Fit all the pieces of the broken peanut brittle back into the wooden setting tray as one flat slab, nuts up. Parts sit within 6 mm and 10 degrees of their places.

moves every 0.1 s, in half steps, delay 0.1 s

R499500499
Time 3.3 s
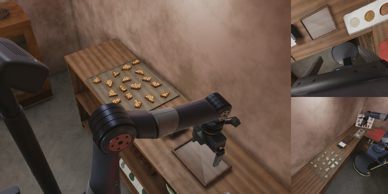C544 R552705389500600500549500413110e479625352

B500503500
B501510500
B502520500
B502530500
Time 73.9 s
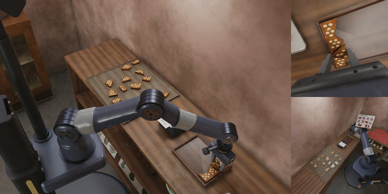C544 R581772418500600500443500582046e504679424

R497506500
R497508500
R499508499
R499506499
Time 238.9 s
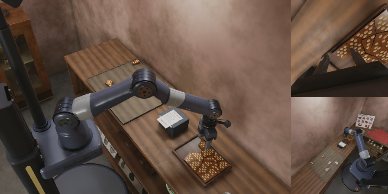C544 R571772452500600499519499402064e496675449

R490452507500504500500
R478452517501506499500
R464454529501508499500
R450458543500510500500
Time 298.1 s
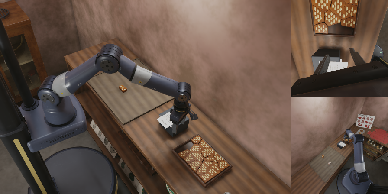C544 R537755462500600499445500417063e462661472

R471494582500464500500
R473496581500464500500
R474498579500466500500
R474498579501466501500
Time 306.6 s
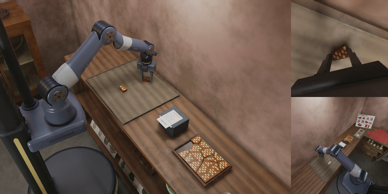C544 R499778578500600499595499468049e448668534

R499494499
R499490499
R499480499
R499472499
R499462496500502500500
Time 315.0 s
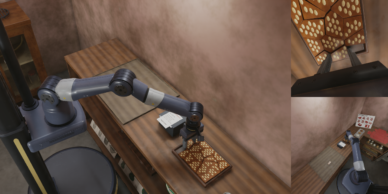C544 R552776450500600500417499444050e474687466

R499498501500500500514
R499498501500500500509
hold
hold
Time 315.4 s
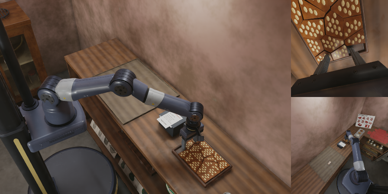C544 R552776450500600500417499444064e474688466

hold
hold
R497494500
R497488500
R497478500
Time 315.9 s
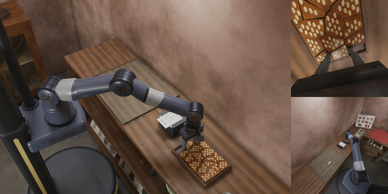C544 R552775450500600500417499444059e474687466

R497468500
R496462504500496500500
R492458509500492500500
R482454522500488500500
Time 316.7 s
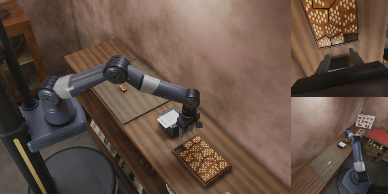C544 R546760458500600499425499433059e468671470

R436484576500470500500
R434490577500468500500
R433492573500468500500
R432496571501466501500
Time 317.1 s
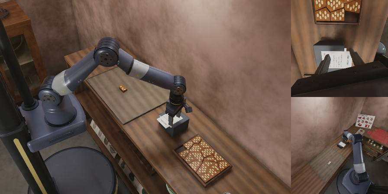C544 R532756474500600499443499418059e458655478

R433496573501466501500
R435496574501464501500
R439498573500464500500
R439500570500464500500
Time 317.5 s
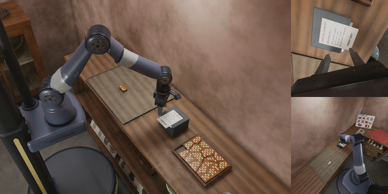C544 R518755490500600499467499406059e449646486

R438498571501464501500
R439498570501466501500
R439500570500466500500
R436504570500464500500
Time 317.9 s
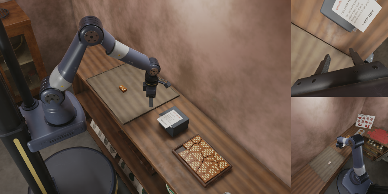C544 R504755506500600499493499400059e442641493

R433506573501464501500
R433502573501464501500
R435500574501464501500
R435500574501466501500
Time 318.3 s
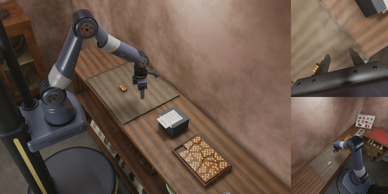C544 R490756522500600499521499402059e434638500

R436500573500468500500
R439502573500468500500
R443506572501470501500
R448514565501474501500
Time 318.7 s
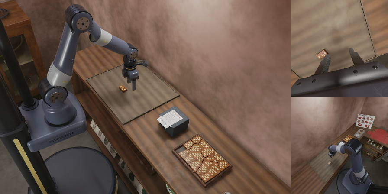C544 R476757539501600499546499411059e428636508

R451520557501476501500
R459524547501480501500
R467528538500484500500
R477534526500488500500
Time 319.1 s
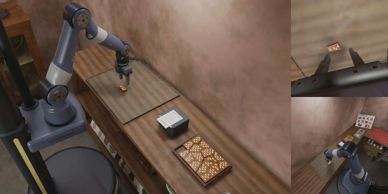C544 R466761552500600499561499421059e425638515

R488536513501490501500
R497532505
R500524500501498499500
R501518499
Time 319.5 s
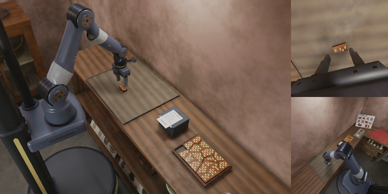C544 R462768556500600499567499426059e427641521

R500516497
R500512497
R499506499
R497504500
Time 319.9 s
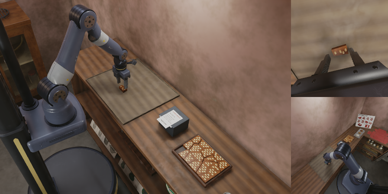C544 R463772556500600499567499426059e429643523

R497504500
hold
hold
hold
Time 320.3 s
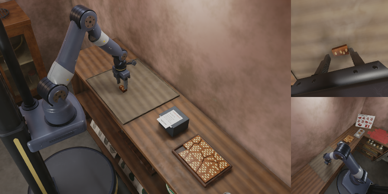C544 R462773557501600500567499426059e429644523

hold
hold
R502500496
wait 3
R501502499
R502504496
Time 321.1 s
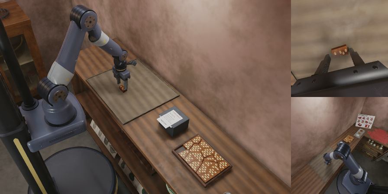C544 R462773556501600500567499426059e430644523

R502508496
R500512494
R499512496
R500512497
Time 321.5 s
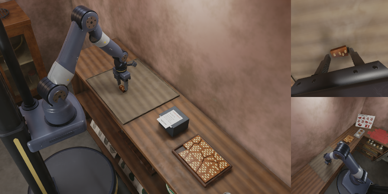C544 R463775556500600500567499426059e431645524

R499510499
R499506499
hold
hold
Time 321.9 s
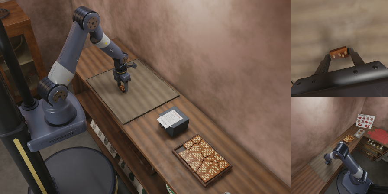C544 R463778556500600500567499426059e432646525

R499498499500500500495
hold
hold
R501500499500500500495
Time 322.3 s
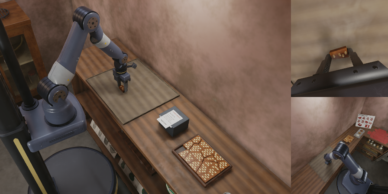C544 R463778556500600499567499426054e432646525

hold
R500500497500500500495
hold
hold
hold
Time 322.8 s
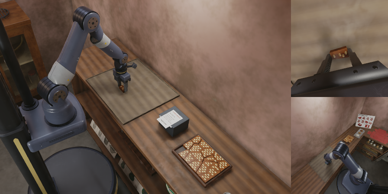C544 R463778556500600499567499426050e432646525

hold
R499494499
R497488500
R499478499
R499470496
R501460492500498500500
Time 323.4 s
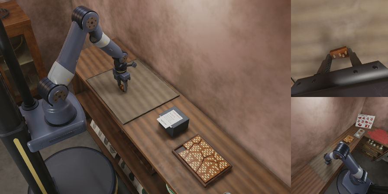C544 R463775556500600499567499426050e431645524

R502454490500496500500
R511448482500490500500
R522444470500486500500
R532450455501482501500
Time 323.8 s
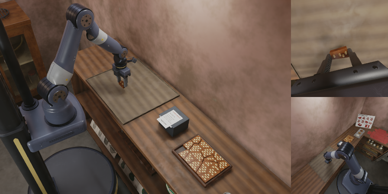C544 R464766553501600499570499429050e426639518

R543458440500480500500
R551466425500476500500
R554474420499474501500
R556482418497474500500
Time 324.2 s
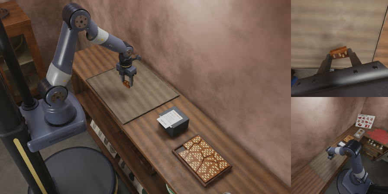C544 R473756541500600500581500441050e426635508

R556490418499472499500
R556494421500472500500
R557498420500472500500
R556500421499470499500
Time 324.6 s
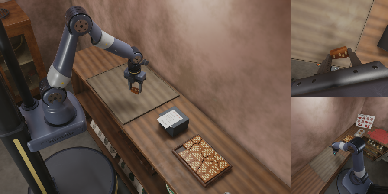C544 R485753523500600500591500459050e430635500

R556500421499468499500
R556498418499468499500
R559498419500470500500
R560500417500468500500
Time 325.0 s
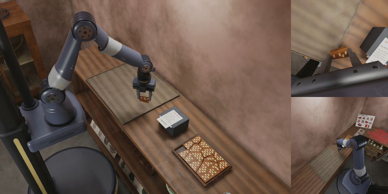C544 R498753506500600500598500481050e437638493

R559500419499468499500
R556498418499470499500
R550496418499470499500
R552498419499470499500
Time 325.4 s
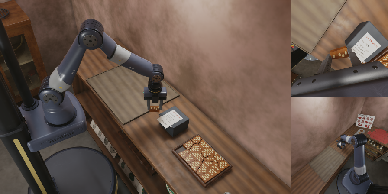C544 R511753487500600500600500505050e445642485

R554498420500470500500
R556500421500470500500
R559502421499472499500
R556508421499474499500
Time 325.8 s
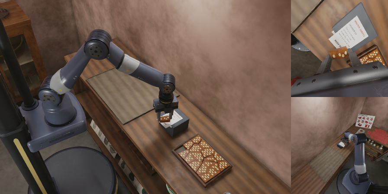C544 R523753470500600500596500528050e452649476

R554512420500474500500
R550518424500476500500
R542524436499480499500
R533532450499484499500
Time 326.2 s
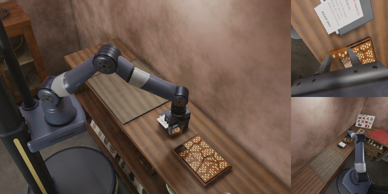C544 R536756452499600500589501546050e461661467

R528538462499486499500
R514540477499490499500
R503536489499492499500
R499530499
